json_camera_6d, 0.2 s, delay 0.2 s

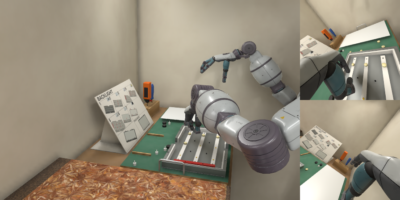R 384 -150 1664, -36 87 34, -91 -41 9, 119, tips 21 -14 152, 30 130 154, 6 130 155. L 211 155 1345, 1 96 28, 31 26 -91, 7, tips 24 -39 133, 26 -78 135, 9 -55 92. Base. Camera 599, -1 -96 -28
{"right": {"position": [0.384, -0.150, 1.664], "rotation": [-0.223, 0.278, -0.935, -0.907, -0.412, 0.094], "gripper": 0.119, "thumb": [0.021, -0.014, 0.152], "index": [0.030, 0.130, 0.154], "middle": [0.006, 0.130, 0.155]}, "left": {"position": [0.211, 0.155, 1.345], "rotation": [0.951, -0.097, 0.295, 0.310, 0.264, -0.913], "gripper": 0.007, "thumb": [0.024, -0.039, 0.133], "index": [0.026, -0.078, 0.135], "middle": [0.009, -0.055, 0.092]}, "base": [0.000, 0.000, 0.000]}

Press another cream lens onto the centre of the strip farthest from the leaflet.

{"right": {"position": [0.383, -0.150, 1.664], "rotation": [-0.222, 0.278, -0.935, -0.907, -0.412, 0.094], "gripper": 0.119, "thumb": [0.021, -0.013, 0.152], "index": [0.030, 0.130, 0.154], "middle": [0.006, 0.130, 0.155]}, "left": {"position": [0.273, 0.140, 1.392], "rotation": [0.816, -0.168, 0.553, 0.578, 0.220, -0.786], "gripper": 0.007, "thumb": [0.024, -0.039, 0.133], "index": [0.026, -0.077, 0.135], "middle": [0.009, -0.055, 0.092]}, "base": [0.000, 0.000, 0.000]}
